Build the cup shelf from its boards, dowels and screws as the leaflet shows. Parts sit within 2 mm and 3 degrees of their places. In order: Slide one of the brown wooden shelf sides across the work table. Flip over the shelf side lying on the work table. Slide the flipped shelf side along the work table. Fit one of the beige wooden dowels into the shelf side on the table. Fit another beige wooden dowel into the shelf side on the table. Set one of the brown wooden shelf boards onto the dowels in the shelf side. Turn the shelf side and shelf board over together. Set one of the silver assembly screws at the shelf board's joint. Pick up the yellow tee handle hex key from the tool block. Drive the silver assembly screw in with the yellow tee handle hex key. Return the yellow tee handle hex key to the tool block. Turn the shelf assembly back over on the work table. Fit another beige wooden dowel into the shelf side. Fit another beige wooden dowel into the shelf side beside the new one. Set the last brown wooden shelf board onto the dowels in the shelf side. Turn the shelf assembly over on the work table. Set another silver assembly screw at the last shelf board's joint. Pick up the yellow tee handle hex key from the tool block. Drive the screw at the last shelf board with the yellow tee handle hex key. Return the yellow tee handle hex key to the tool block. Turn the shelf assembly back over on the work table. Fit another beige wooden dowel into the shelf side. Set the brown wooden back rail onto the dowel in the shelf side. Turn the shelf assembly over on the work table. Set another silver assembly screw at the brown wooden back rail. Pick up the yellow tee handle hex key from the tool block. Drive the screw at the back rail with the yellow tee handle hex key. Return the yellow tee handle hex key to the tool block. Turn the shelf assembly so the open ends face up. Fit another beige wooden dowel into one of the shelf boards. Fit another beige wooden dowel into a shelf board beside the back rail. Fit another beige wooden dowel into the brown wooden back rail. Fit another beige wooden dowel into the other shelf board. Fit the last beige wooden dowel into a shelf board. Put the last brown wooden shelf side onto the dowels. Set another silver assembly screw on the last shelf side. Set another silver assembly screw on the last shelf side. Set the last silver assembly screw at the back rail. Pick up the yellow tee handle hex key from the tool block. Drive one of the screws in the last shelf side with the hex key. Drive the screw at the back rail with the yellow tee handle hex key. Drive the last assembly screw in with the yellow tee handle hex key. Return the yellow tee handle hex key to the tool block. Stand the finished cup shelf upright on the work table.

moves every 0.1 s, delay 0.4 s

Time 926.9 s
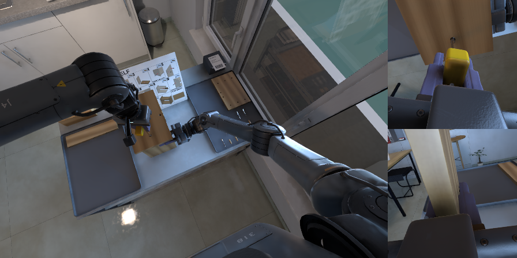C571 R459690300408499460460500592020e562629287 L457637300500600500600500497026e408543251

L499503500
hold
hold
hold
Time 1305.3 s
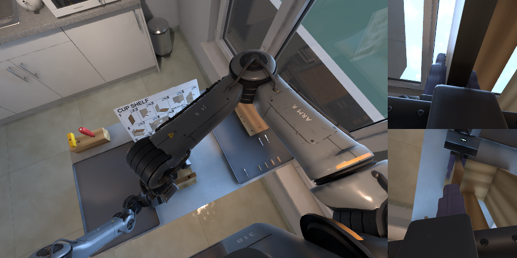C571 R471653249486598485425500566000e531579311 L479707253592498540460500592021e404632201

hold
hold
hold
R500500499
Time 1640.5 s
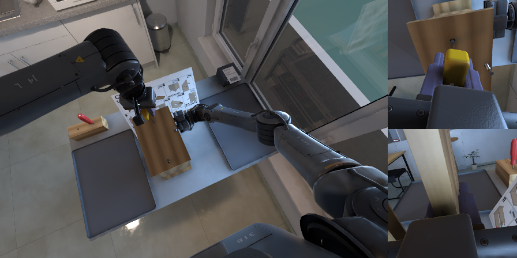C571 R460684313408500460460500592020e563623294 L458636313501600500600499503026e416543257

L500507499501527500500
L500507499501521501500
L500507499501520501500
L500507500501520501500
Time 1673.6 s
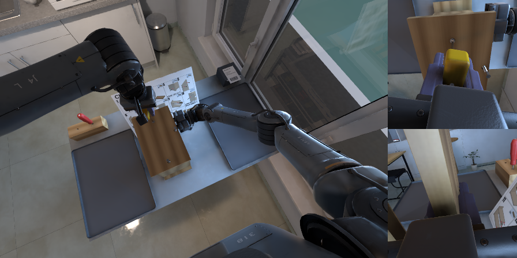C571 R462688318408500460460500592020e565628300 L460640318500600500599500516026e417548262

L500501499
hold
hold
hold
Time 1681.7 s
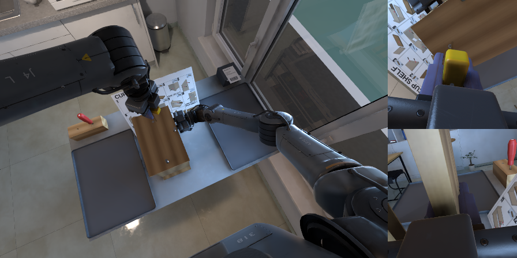C571 R461688319408500462462500592020e566628299 L465634316500600500468500405026e424535261

L508497497500483500500
L507498496500483500500
L507497496500483500500
L507496497500483500500e502499501
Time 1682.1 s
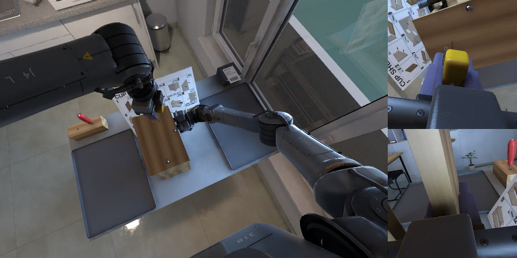C571 R461688319408499462462500592020e566628299 L468632315500600500494500400026e423536261

L507496497500484500500
L507496498500484500500
L508496498499483500500e505497500
L507496497499483500500e507492499
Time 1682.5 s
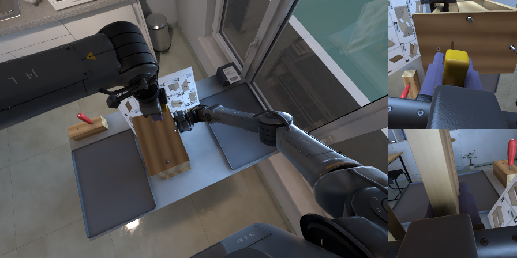C571 R461688319408499462462500592020e566628299 L471631313500600500521500402026e423538262

L507497497500483500500
L507499497500483500500
L506500497500483500500
L505500497500483500500e501501501
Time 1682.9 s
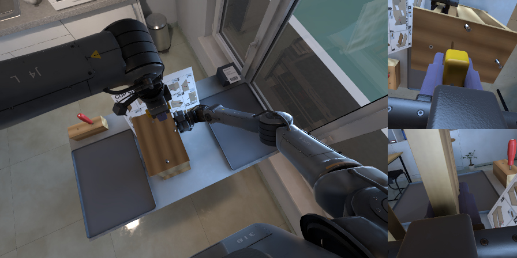C571 R461688319408499462462500592020e566628299 L475629312500600499545499411026e425537262

L505500497500483500500e504496500
L505501498500484500500e505494499
L504501498500484500500
L504501498500484500500
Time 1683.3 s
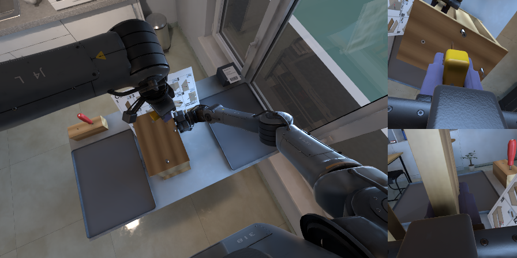C571 R462688319408499462462500592020e566628299 L477628311500600500567499426026e426537262

L505501497500483500500
L506501497500483500500
L506500498500483500500
L505501499500483500500e503501502
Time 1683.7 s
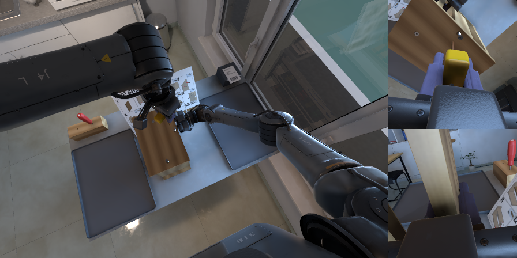C571 R461688319408499462462500592020e567628299 L479628310500600500584500446026e427536262

L505502499500485500500e505496501
L504502499500489500500e504495500
L502503499500492500500
L500504499500495500500e501499500
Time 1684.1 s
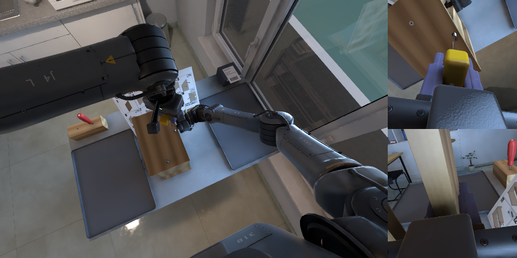C571 R461688319408499462462500592020e567628299 L482629309500600500595500470026e427538263

L500504500500496500500
L500502500500497500500
L500502499500498500500
hold
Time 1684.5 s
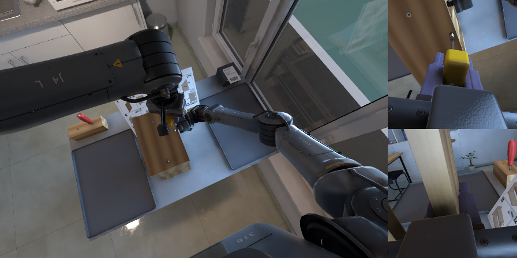C571 R462688319408499462462500592020e566628299 L483631308500600500599500486026e429538264

L500500500
hold
hold
hold
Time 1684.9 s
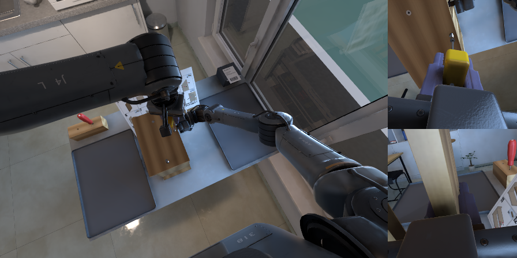C571 R462688319408499462462500592020e566628299 L483632308500600500599500490026e429538264

hold
hold
hold
hold
hold
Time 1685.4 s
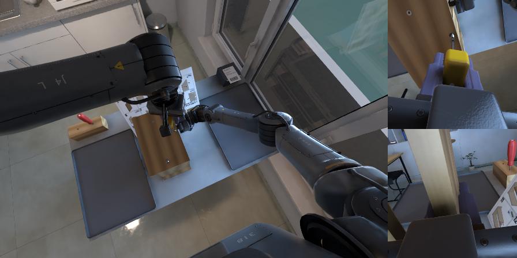C571 R462688319408499462462500592020e566628299 L483632308500600500599500489026e429538264

hold
hold
hold
hold
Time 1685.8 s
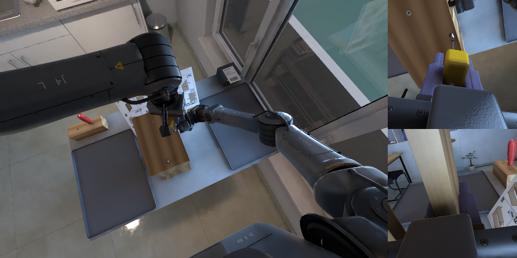C571 R462688319408499462462500592020e566628299 L483632308500600500599500489026e429538264

hold
hold
hold
hold
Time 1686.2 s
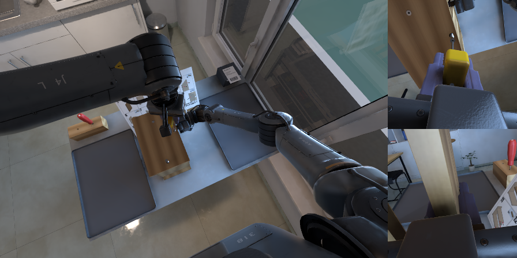C571 R462688319408499462462500592020e566628299 L483632308500600500599500489026e429538264

hold
hold
hold
hold
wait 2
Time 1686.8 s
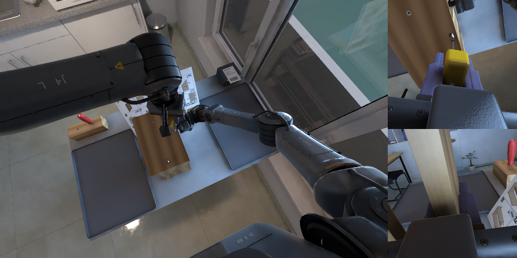C571 R462688319408499462462500592020e566629299 L483632308500600500599500489026e429538264

hold
hold
hold
hold
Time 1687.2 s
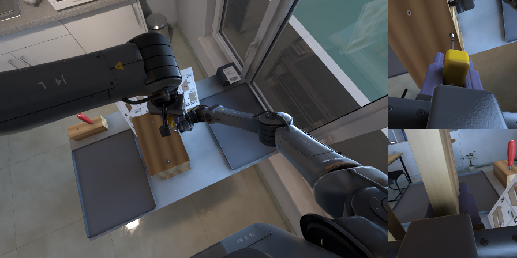C571 R462688319408499462462500592020e566629299 L483632308500600500599500489026e429538264

hold
hold
hold
hold
hold
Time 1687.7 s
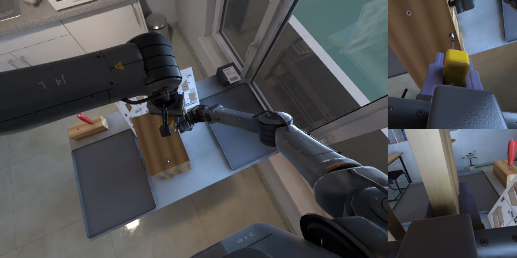C571 R462688319408499462462500592020e566628299 L483632308500600500599500489026e429538264

hold
hold
hold
hold
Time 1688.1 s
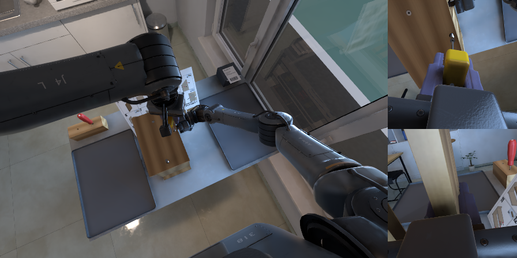C571 R462688319408499462462500592020e566628299 L483632308500600500599500489026e429538264

hold
hold
hold
hold
hold
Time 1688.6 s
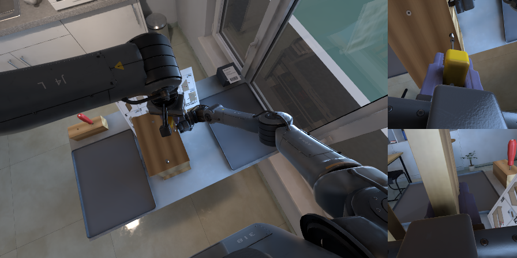C571 R462688319408499462462500592020e566628299 L483632308500600500599500489026e429538264

hold
hold
hold
hold
hold
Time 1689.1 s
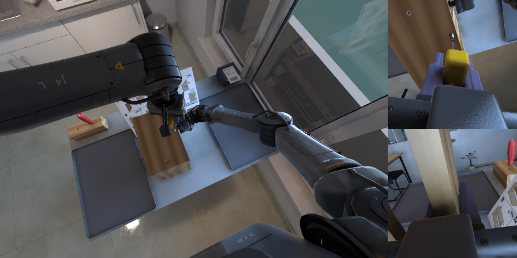C571 R462688319408499462462500592020e566628299 L483632308500600500599500489026e429538264

hold
hold
hold
hold
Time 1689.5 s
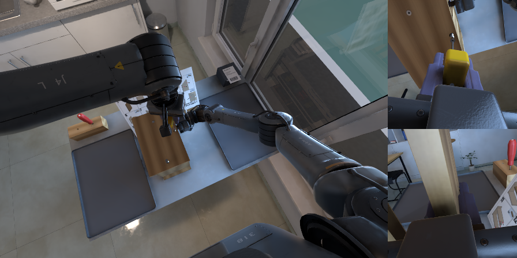C571 R462688319408499462462500592020e566628299 L483632308500600500599500489026e429538264

hold
hold
hold
hold
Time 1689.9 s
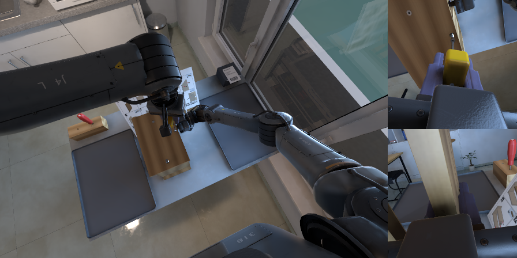C571 R462688319408499462462500592020e566628299 L483632308500600500599500489026e429538264

hold
hold
hold
hold
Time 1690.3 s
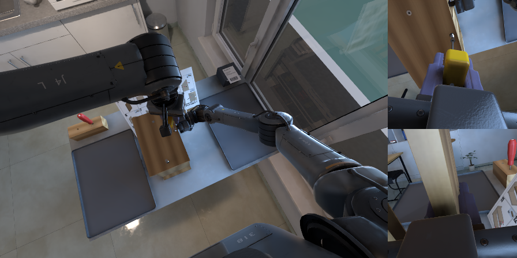C571 R461688319408499462462500592020e566628299 L483632308500600500599500489026e429538264

hold
hold
hold
hold
hold
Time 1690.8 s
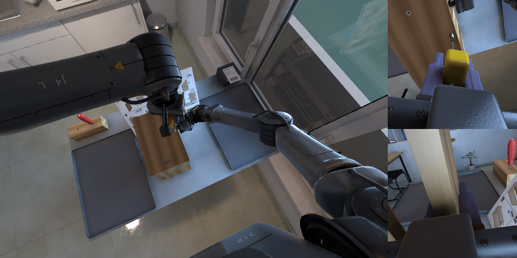C571 R462688319408499462462500592020e566628299 L483632308500600500599500489026e429538264

hold
hold
hold
hold
hold
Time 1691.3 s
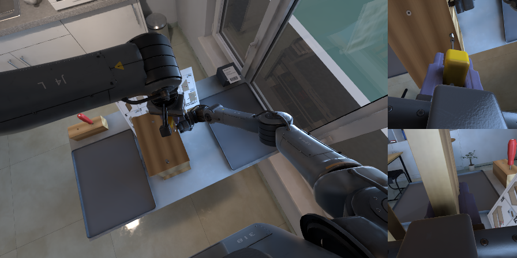C571 R462688319408499462462500592020e566628299 L483632308500600500599500489026e429538264

hold
hold
hold
hold
hold
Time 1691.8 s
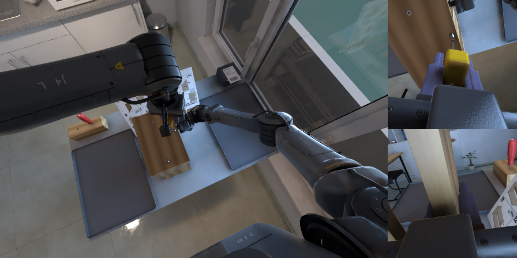C571 R461688319408499462462500592020e566628299 L483632308500600500599500489026e429538264

hold
hold
hold
hold
hold
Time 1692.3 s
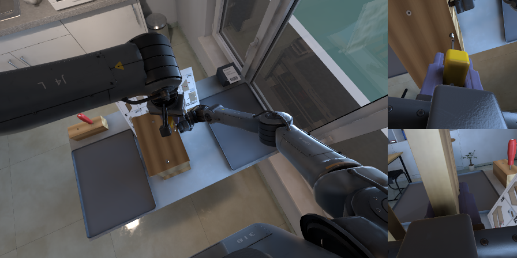C571 R462688319408499462462500592020e566628299 L483632308500600500599500489026e429538264

hold
hold
hold
hold
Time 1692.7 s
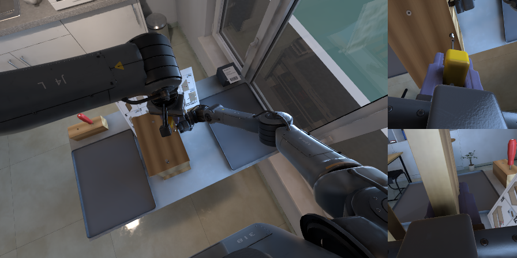C571 R462688319408499462462500592020e566628299 L483632308500600500599500489026e429538264

hold
hold
hold
hold
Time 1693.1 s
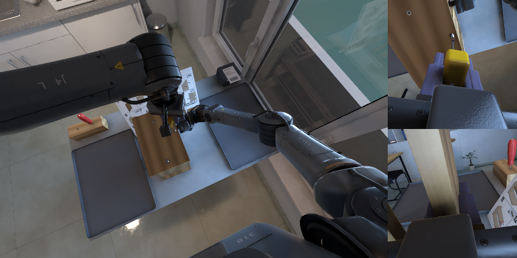C571 R461688319408499462462500592020e566628299 L483632308500600500599500489026e429538264

hold
hold
hold
hold
hold
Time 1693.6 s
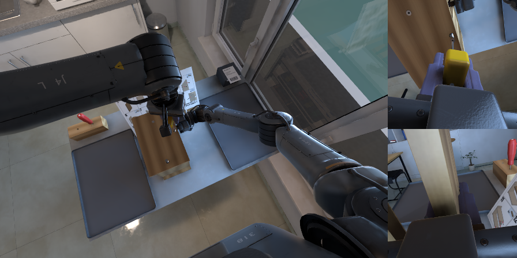C571 R462688319408499462462500592020e566628299 L483632308500600500599500489026e429538264

hold
hold
L500501500500507500500
L500502500500514500500
L500501500500516500500
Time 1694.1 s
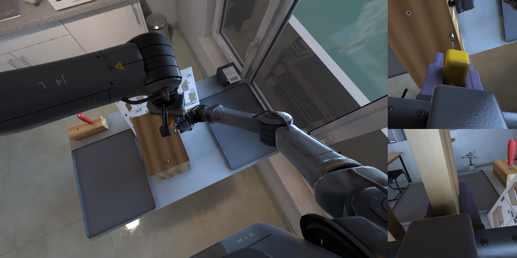C571 R462688319408499462462500592020e566628299 L483632308500600500599500489026e429538264

L500501500500515500500
L500501500500509500500
hold
hold
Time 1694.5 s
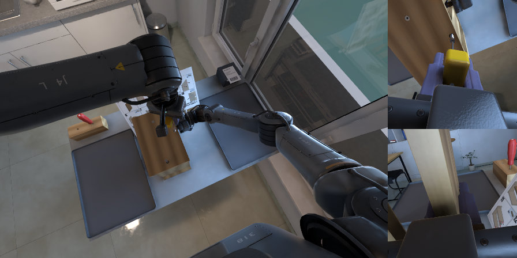C571 R462688319408499462462500592020e566628299 L483632308500600500597500476026e429538264

hold
hold
hold
hold
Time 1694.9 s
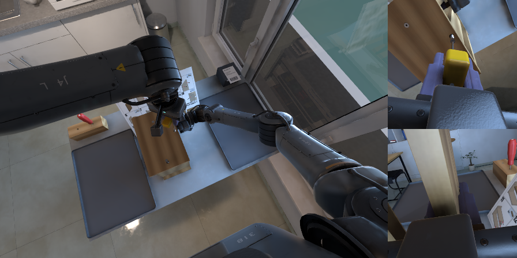C571 R462688319408499462462500592020e566628299 L483633308500600500594500465026e429537264

hold
hold
hold
hold
hold
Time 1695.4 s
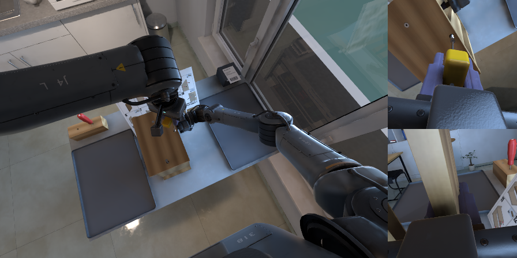C571 R462688319408499462462500592020e566628299 L483633308500600500594500465026e429537264

hold
hold
hold
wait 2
L500500501
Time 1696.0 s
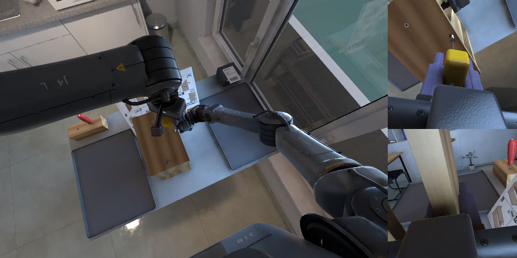C571 R462688319408499462462500592020e566628299 L483633308500600500594500465026e429537264

L501501501
L501502500
L500503500
L500503500
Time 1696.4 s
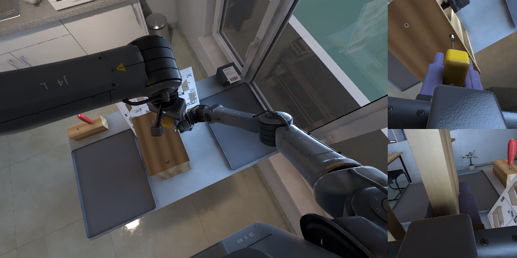C571 R462688319408499462462500592020e566628299 L483633308500600500594500465026e429537264

L500503500
L500504500
hold
hold
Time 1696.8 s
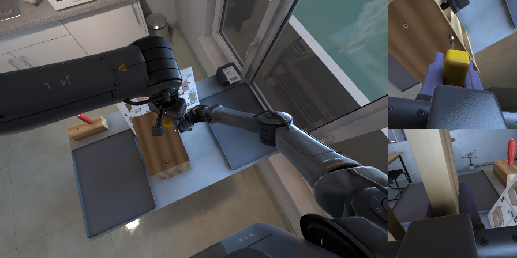C571 R462688319408499462462500592020e566628299 L483634309500600500594500465026e430538264

L500506500
L499508500500504499500
L499508499500523499500e502496499
L500509499500542499500
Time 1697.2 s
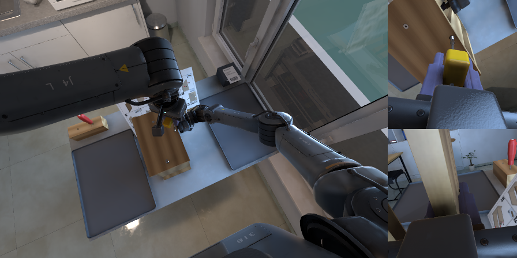C571 R462688319408499462462500592020e566628299 L483634309500600500594500465026e430538265

L500509498500550500500
L500508498501552500500e508490498
L500508498501553500500
L500508498500553500500e510489497
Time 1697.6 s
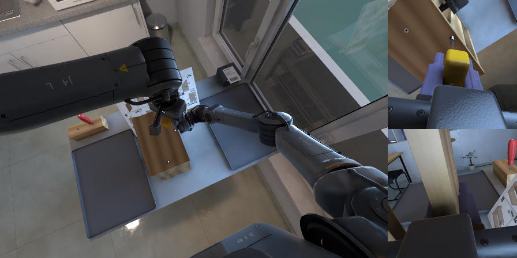C571 R462688318408499462462500592020e566628299 L483634309500600500588499452026e431537264

L501508498500553499500
L501508498500553499500e510490497
L501508498501553499500
L501508498501553499500
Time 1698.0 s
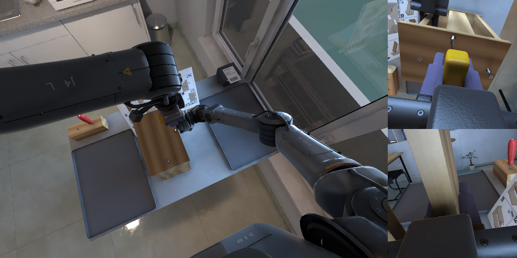C571 R462688319408499462462500592020e566628299 L483634309500600499529499404026e434531263

L501508498500554499500e514490497
L501508498500554499500e510493498
L501508498501553499500e502500501
L500508499501553499500e498504502
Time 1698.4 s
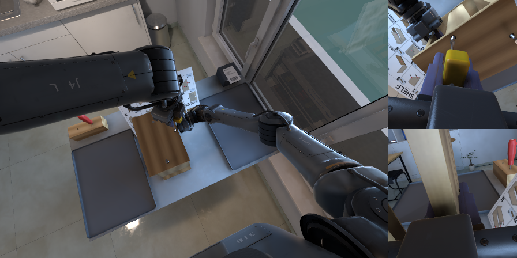C571 R462688319408499462462500592020e567628299 L483634309500600499452499412026e439525261

L501508499500553499500e497505502
L501508499500553499500e497505503
L501508499501553499500e497504502
L501508499501553498500e497504502
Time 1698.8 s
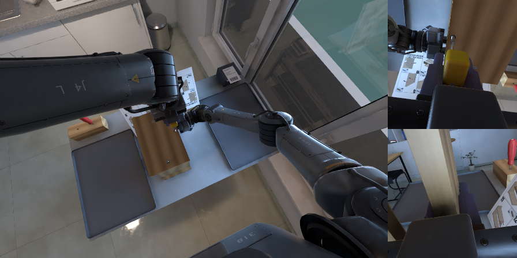C571 R462688319408499462462500592020e566628299 L483635309499600499404499473026e443521259

L500508499500553498500e499502501
L500508499500554499500e498504502
L501508499501554499500e496506503
L501508499501553499500e499504502
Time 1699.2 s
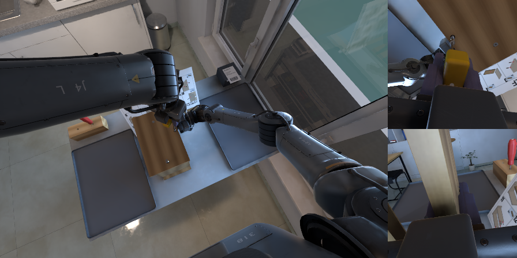C571 R462688319408499462462500592020e567628299 L483635308499600499413499550026e443521259

L501508499500553499500e499504503
L501508500500553499500e500503503
L501508500500553499500e500503502
L501508500500550499500
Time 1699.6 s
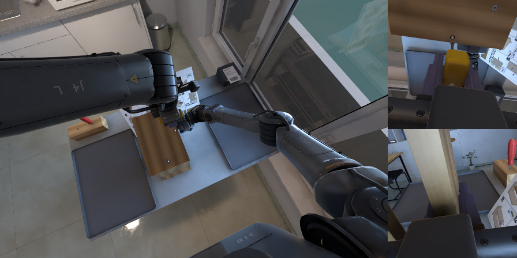C571 R462688319408500462462500592020e567628299 L483635308499600500475500597026e443521259

L501508499501532499500
hold
hold
hold
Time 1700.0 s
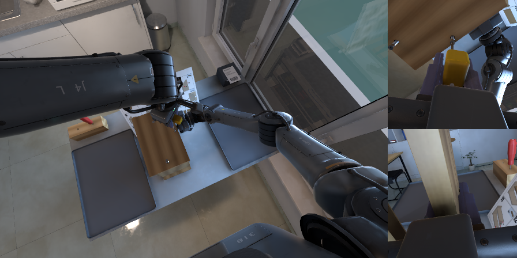C571 R462688319408500462462500592020e566628299 L482635308499600499552501586026e443521259

L500504500
L500500500500500499500
L500496500
L500494500500496500500
